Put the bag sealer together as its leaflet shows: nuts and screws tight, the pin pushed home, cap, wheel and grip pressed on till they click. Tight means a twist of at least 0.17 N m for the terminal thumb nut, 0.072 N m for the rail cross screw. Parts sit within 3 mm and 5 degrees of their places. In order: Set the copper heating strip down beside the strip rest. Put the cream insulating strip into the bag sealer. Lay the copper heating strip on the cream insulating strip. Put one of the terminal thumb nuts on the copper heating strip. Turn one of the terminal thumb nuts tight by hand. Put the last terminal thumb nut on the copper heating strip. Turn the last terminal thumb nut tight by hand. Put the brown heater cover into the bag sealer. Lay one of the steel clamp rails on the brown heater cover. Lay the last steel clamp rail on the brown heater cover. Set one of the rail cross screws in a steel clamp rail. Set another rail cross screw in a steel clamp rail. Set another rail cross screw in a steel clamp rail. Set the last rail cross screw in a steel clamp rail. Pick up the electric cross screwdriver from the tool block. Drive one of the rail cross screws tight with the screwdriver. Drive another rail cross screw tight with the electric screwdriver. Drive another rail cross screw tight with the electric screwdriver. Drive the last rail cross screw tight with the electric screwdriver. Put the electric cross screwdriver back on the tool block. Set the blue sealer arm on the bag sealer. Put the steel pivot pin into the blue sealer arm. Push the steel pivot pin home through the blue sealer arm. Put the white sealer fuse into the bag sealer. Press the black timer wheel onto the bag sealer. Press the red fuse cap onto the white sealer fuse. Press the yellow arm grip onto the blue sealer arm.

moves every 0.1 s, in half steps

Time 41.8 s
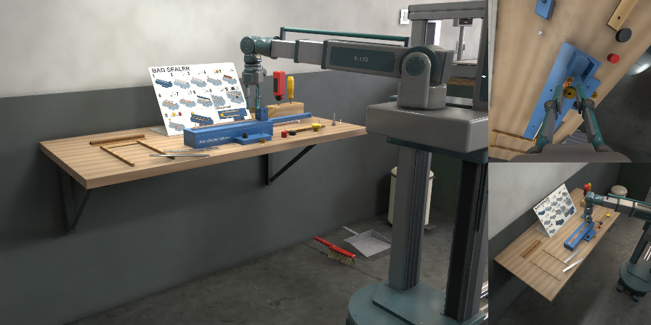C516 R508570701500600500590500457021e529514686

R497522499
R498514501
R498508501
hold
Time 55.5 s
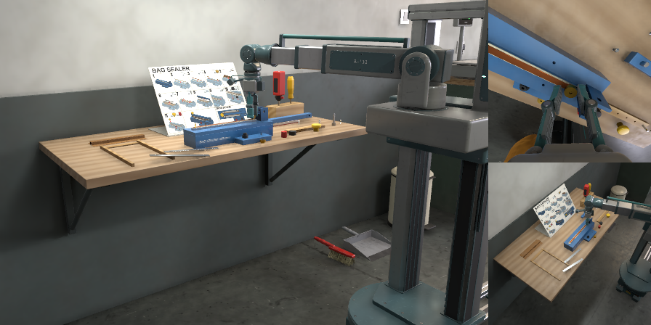C516 R508577700500600500540500592026e529520686

R501500502500476500500
R498500501500432500500
R496500499500390500500
R495500498500364500500
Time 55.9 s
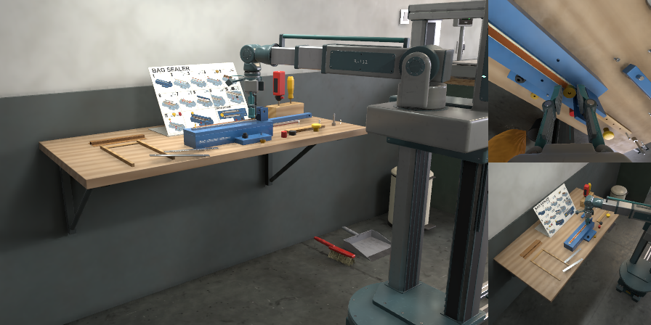C516 R509577700500600500513500599026e529520686

R496500495500352500500
R498500494500348500500
R501500496500348500500
R501500497500348500500
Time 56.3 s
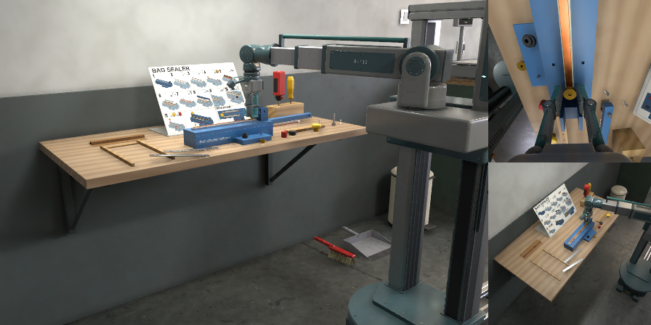C516 R509577699500600500436500577026e529520685

R502500499500348500500
R503500501499348498500
R503500503499348498500
R503500503500350500500
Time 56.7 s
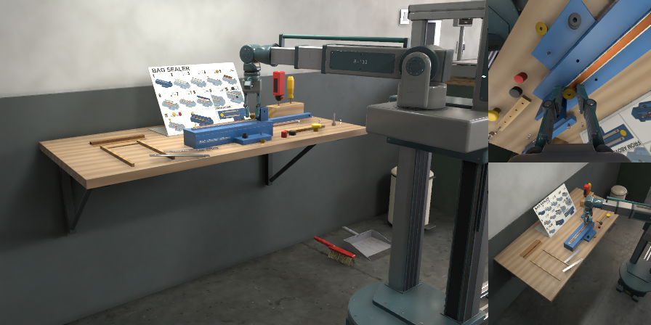C516 R509577700501600500400501504026e529520686

R501500504500350500500
R499500504500348500500
R497500503500348500500
R496500501500348500500
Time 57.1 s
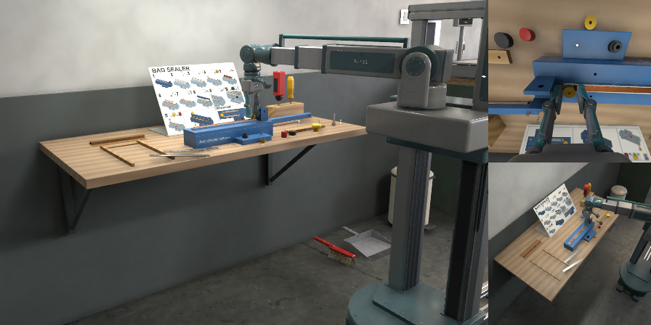C516 R509577701501600500430500429026e529520686

R496500499500348500500
R496500499500348500500
R497502497500348500500
R499502496500348500500
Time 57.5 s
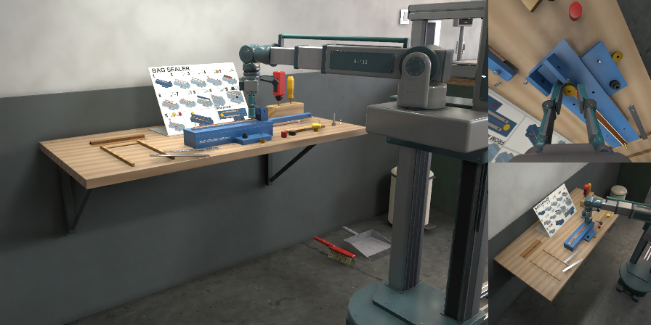C516 R508577701500600500506500400026e528520686

R501500496500348500500
R503500497500348500500
R503498497500348500500
R504500499500348500500
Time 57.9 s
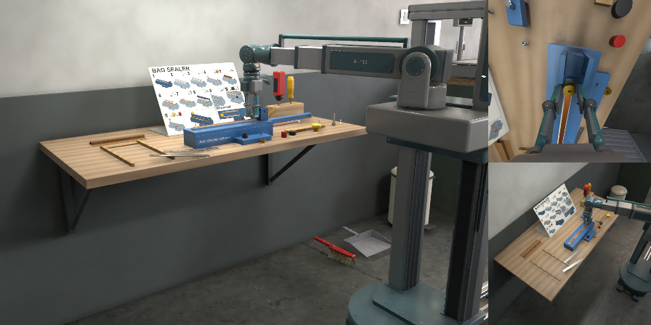C516 R507577700500600500578500438026e529520685

R504500501500348500500
R503500503500350500500
R503500503500350500500
R502500506500348500500
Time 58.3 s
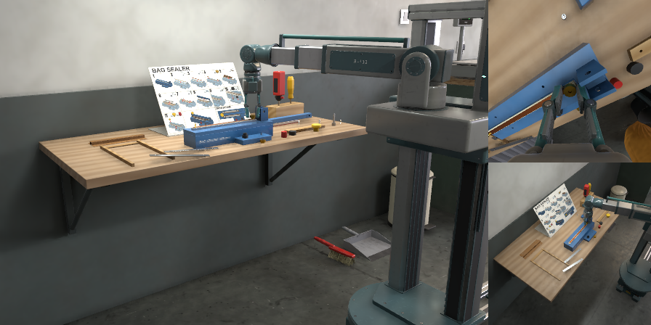C516 R508577700500600500599500516026e529520686

R501500504500372500500
R501500504500418500500
R501500502500460500500
hold
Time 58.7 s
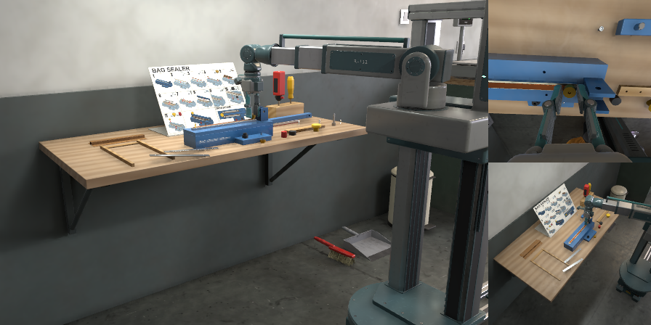C516 R508577700500600500576500565026e529520686

hold
hold
hold
R500500500500500500484
hold
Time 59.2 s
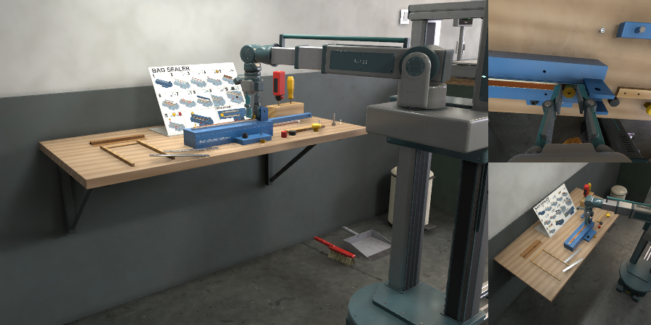C516 R508577700500600500574500567024e529520686

hold
R500500500
hold
hold
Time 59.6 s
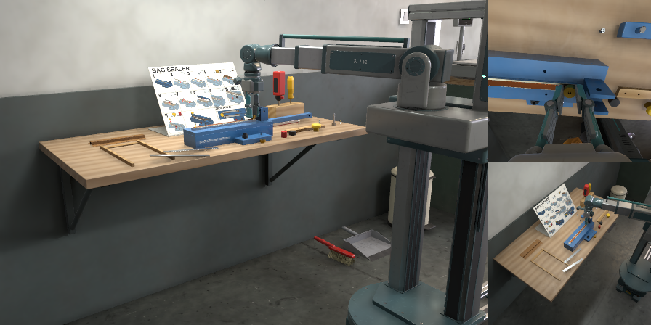C516 R508577700500600500574500567020e529520686

R500500500500508500500
R500500500500546500500
R500500500500592500500
R500500500500626500500
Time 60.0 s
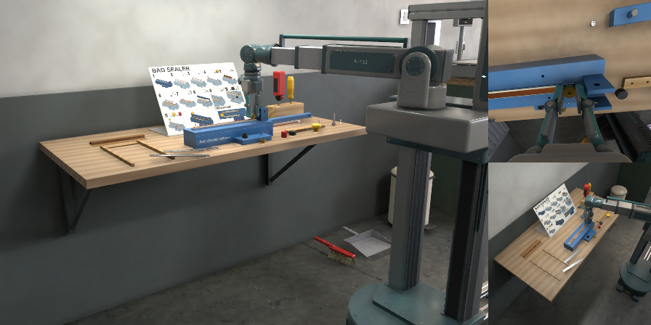C516 R508577700500600500590500543020e529520686

R500500500500644500500
R500500500500648500500
R500500500500652500500
R500500500500652500500
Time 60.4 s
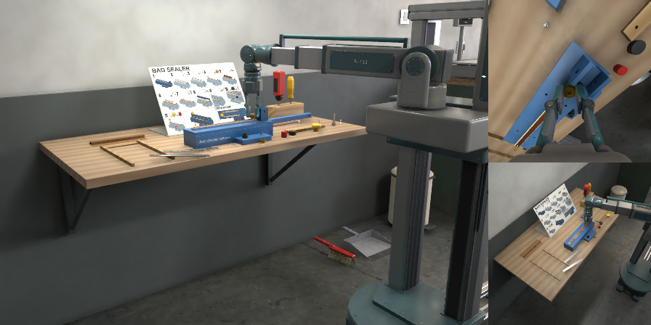C516 R508577701500600500593500464020e529520686

R500500500500652500500
R500500500500652500500
R500500500500652500500
R500500500500652500500
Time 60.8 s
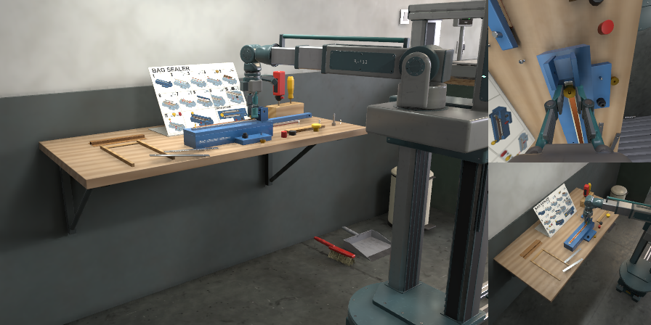C516 R508577701500600500535500406020e529520686

R500500500500652500500
R500500500500652500500
R500500500500652500500
R502500499500652500500
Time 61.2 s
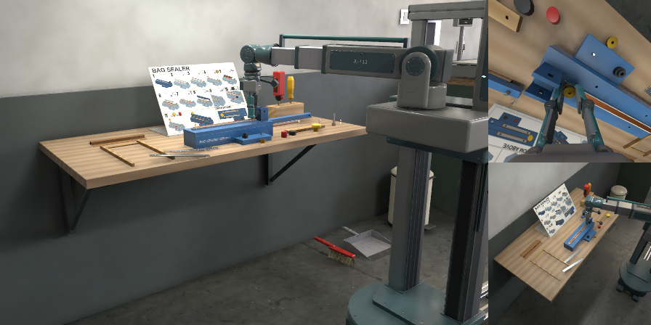C516 R509577701500600500454500411020e529520686

R502500499500652500500
R502500499500652500500
R502500499500652500500
R500500500500652500500
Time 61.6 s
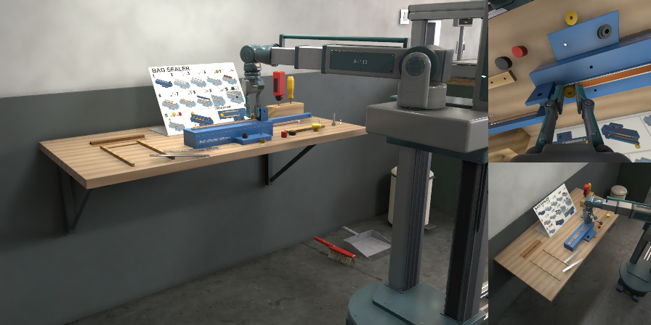C516 R510577701500600500403500474020e529520686

R500500500500652500500
R500500500500652500500
R500498500500652500500
R500498500500650500500
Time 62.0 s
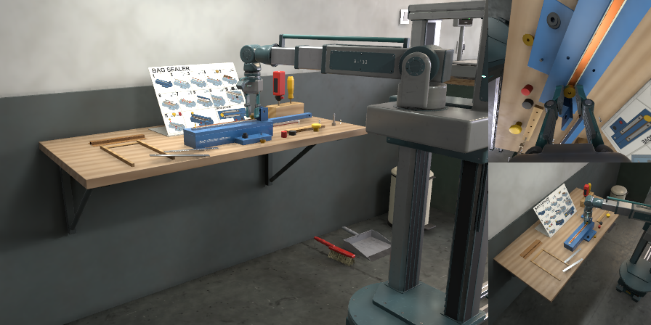C516 R509577700500600500416500555020e529520686

R500498500500650500500
R500498500500652500500
R500500500500652500500
R500500500500652500500
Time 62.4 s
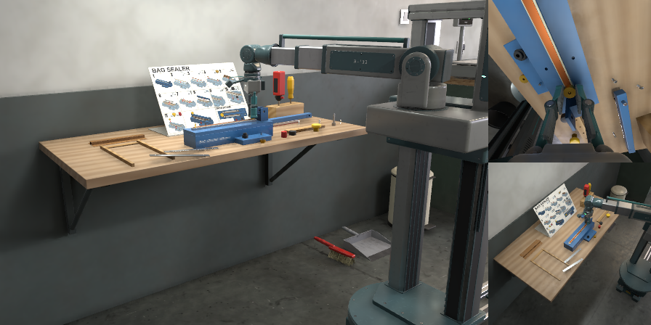C516 R509577700500600500484500599020e529520686

R500500500500644500500
R500500500500606500500
hold
hold
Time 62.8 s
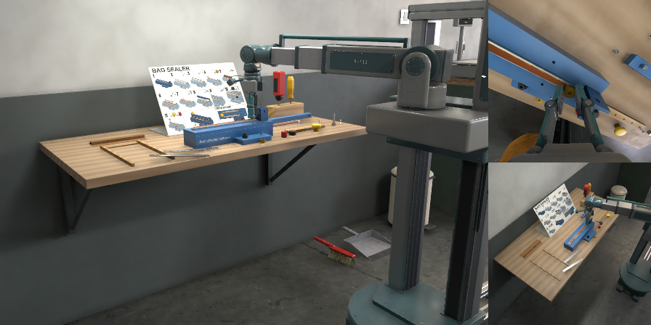C516 R509577700500600500538500592020e529520686

R500500500500508500500
hold
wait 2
R500500500500500500515
R500500500500500500506
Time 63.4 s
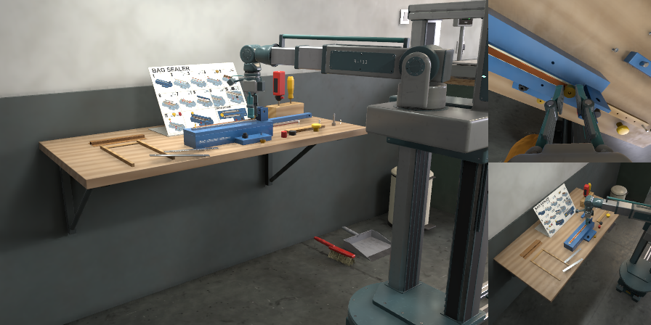C516 R509577700500600500540500592020e529520686

hold
hold
R501500504500476500500
R499498503500430500500
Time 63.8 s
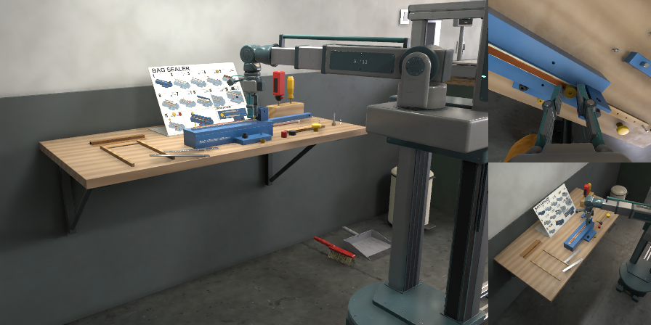C516 R508577700500600500538500593026e529520686

R496498501500388500500
R495500498500364500500
R497500497500354500500
R499500496500350500500
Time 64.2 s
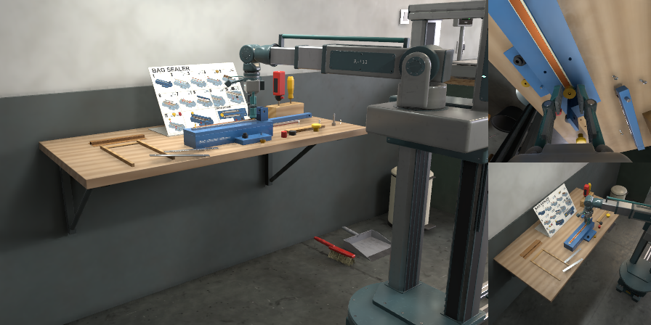C516 R508577700500600500473500596026e528520686

R501500496500348500500
R501500497500348500500
R501500497500348500500
R503500501500348500500
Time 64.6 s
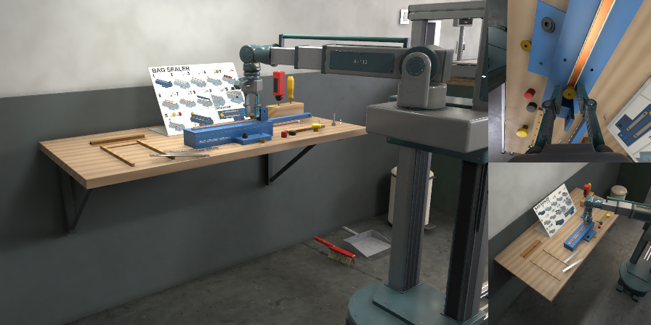C516 R509577700500600500410500545026e529520686

R503500501500348500500
R503500503500348500500
R501500504500348500500
R499500504500350500500
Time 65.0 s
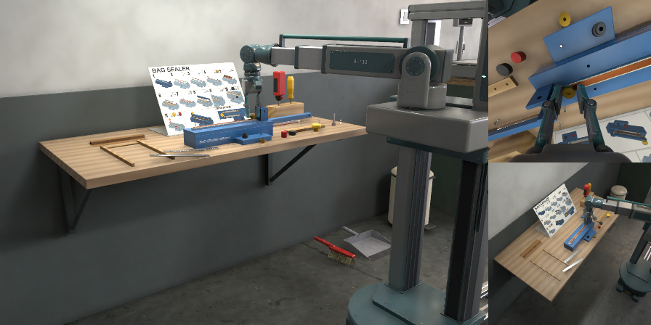C516 R509577701500600500407500463026e529520686

R499500503500350500500
R496500501500348500500
R497500499500348500500
R496500499502348499500
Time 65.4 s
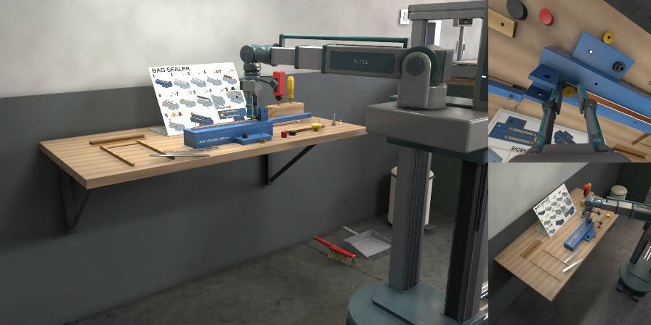C516 R508577701500600500465500406026e529520686

R497500499500348500500
R499500496500348500500
R499502496500348500500
R501502496500348500500
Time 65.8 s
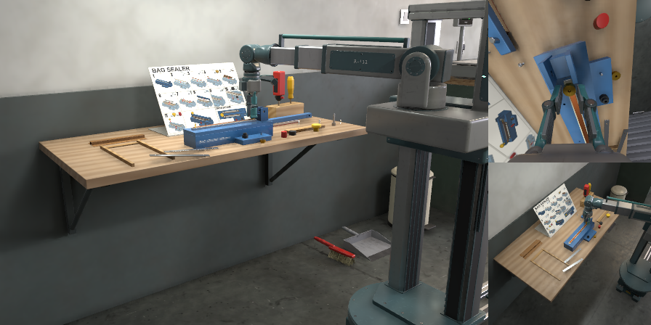C516 R508577701500600500546500411026e529520686

R501500497502348499500
R504500501500348500500
R503500503500348500500
R503500503500348500500
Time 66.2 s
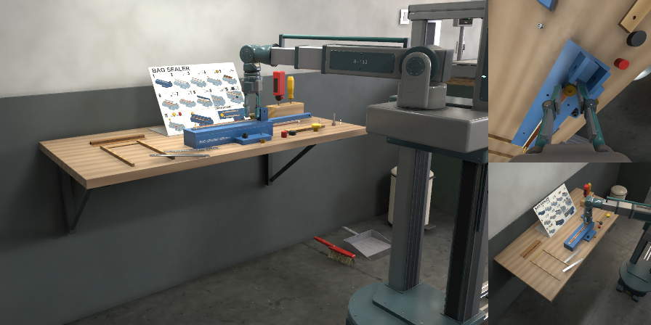C516 R508577700500600500597500475026e529520686

R501500504500348500500
R501500504500348500500
R501500504500374500500
R503500503500418500500
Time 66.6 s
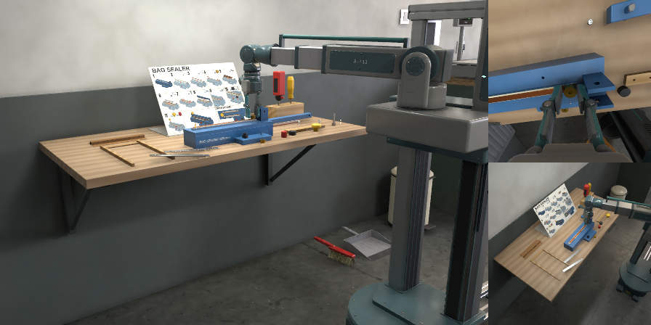C516 R508577700500600500585500553026e529520686

hold
hold
R500500500
hold
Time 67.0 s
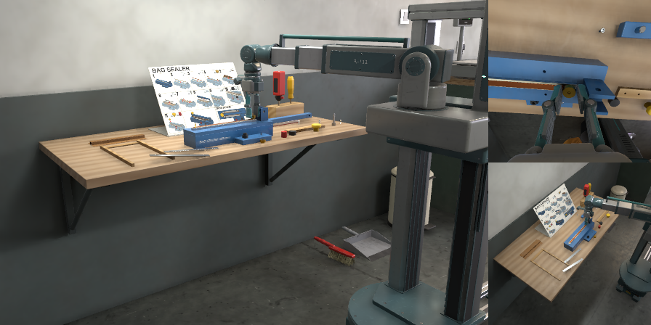C516 R508577700500600500574500567026e529520686

R500500500500500500484
hold
hold
R500500500
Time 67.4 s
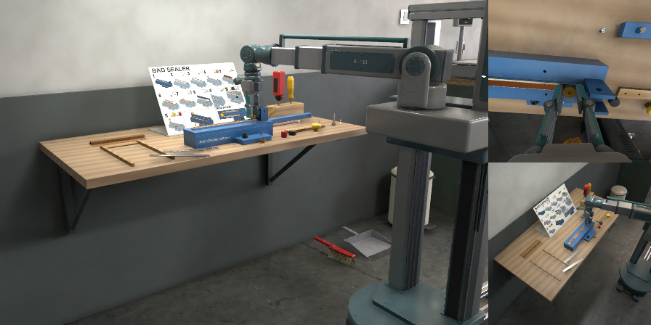C516 R508577700500600500574500567022e529520686

hold
hold
R500500500500508500500
R500500500500546500500
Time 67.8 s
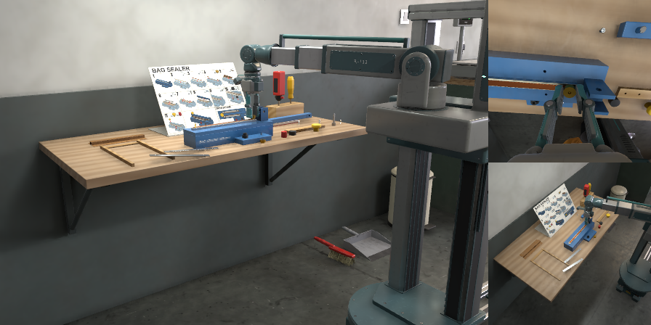C516 R508577700500600500575500566022e529520686

R500500500500592500500
R500500500500626500500
R500500500500644500500
R500500500500648500500
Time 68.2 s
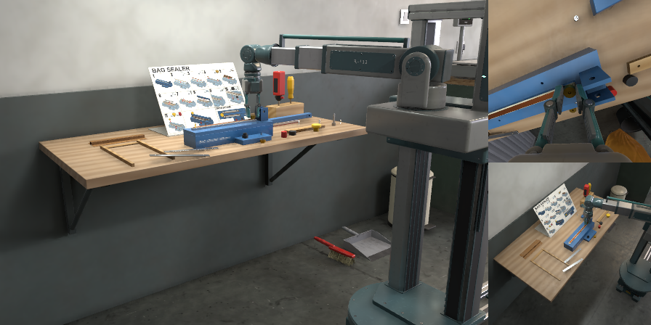C516 R508577700500600500597500525022e529520686

R500500500500652500500
R500500500500652500500
R500500500500652500500
R500500500500652500500
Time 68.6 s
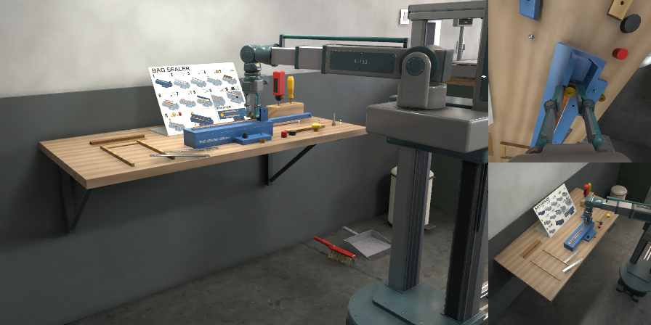C516 R508577701500600500577500437022e529520686

R500500500500652500500
R500500500500652500500
R500500500500652500500
R500500500500652500500
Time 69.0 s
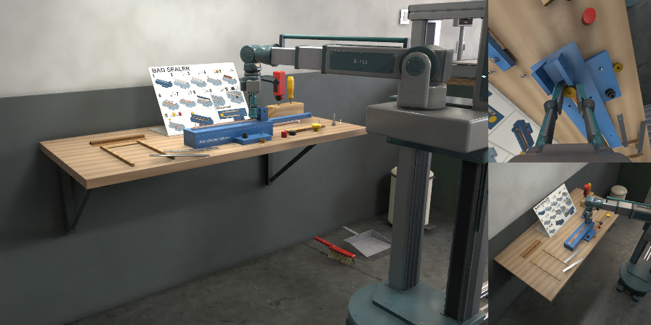C516 R509577701500600500505500400022e529520686

R500500500500652500500
R500500500500652500500
R500500500500652500500
R500500500500652500500
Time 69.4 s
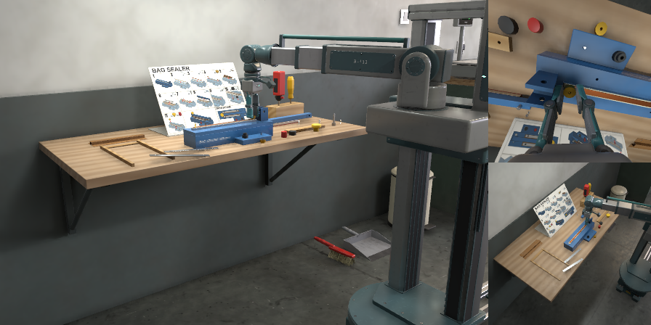C516 R509577701500600500429500430022e529520686

R500500500500652500500
R500500500500650500500
R500500500500650500500
R500500500500652500500
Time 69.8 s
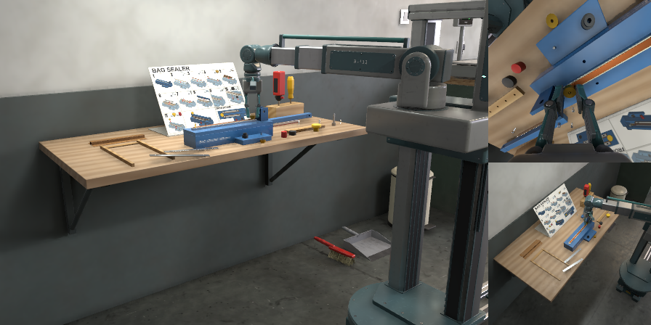C516 R510577701500600500400500505022e529520686

R500500500500652500500
R500500500500652500500
R500500500500652500500
R500500500500652500500
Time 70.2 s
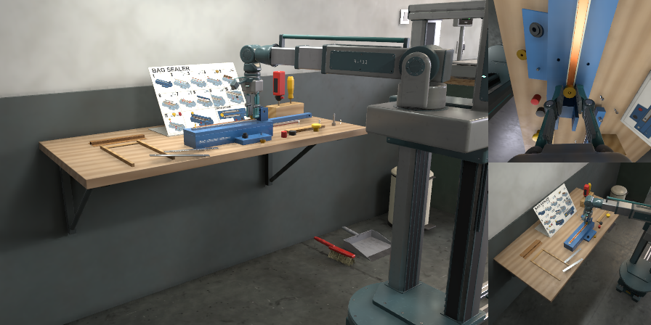C516 R509577700500600500429500571022e529520686

R500500500500652500500
R500500500500652500500
R499500498500644500500
R499500498500606500500
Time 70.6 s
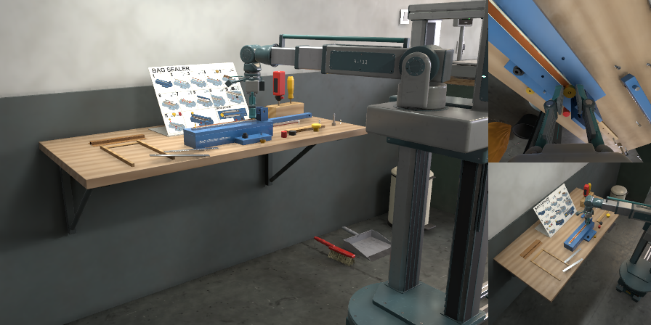C516 R509577700500600500515500599022e529520686

hold
hold
R500500500500508500500
hold
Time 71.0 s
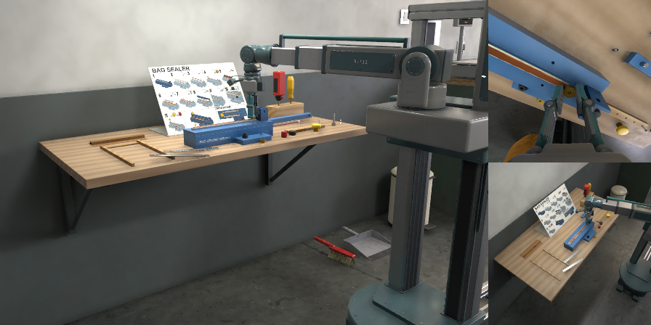C516 R509577700500600500540500592022e529520686

hold
hold
R499500498500500500514
R499500498500500500504
hold
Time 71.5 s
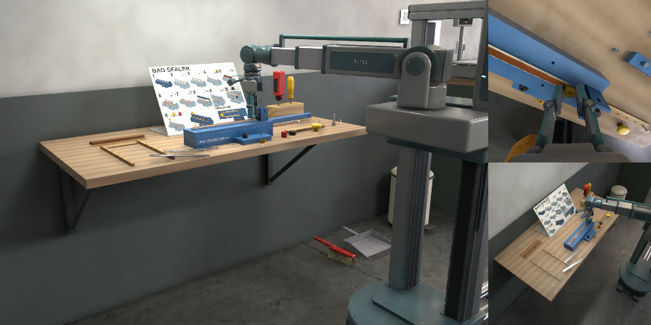C516 R508577700500600500540500592026e529520686

hold
R500500500500474500500
R498500501500430500500
R496500499500390500500
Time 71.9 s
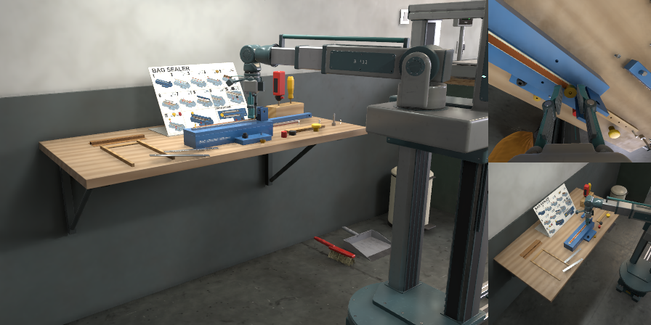C516 R508577700500600500521500598026e529520686

R496500499500364500500
R495500498500354500500
R499500496500350500500
R501500496500348500500
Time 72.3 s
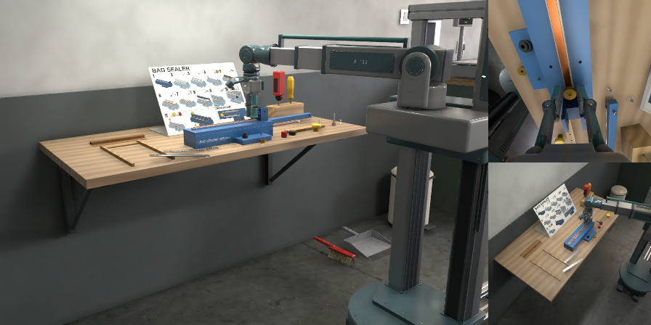C516 R508577699500600500445500583026e528520686

R503500497500348500500
R504500499500348500500
R504500501500348500500
R503500503500348500500
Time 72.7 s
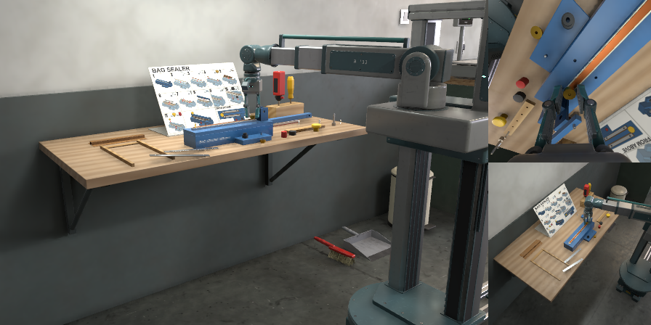C516 R509577700500600500401500515026e529520685

R502500506500348500500
R499500504500348500500
R499500504500348500500
R496500508500348500500
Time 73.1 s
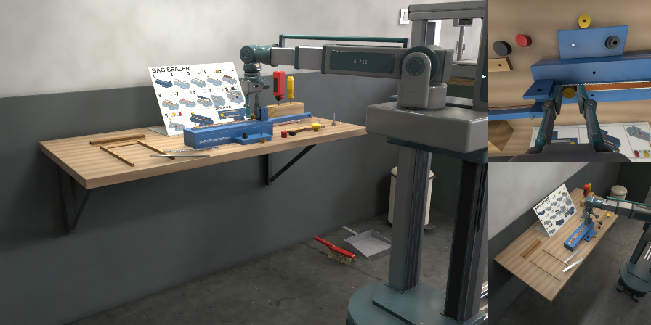C516 R509577701500600500423500437026e529520686

R497500503500348500500
R496500499500348500500
R496500499500348500500
R497500499500348500500
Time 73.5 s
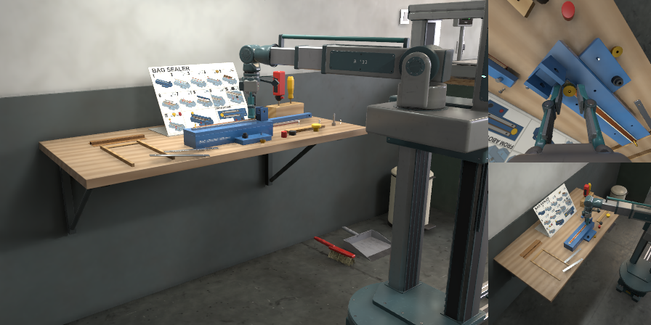C516 R508577701500600500495500400026e528520686

R499500496500348500500
R501500496500348500500
R501500497500348500500
R503500497500348500500
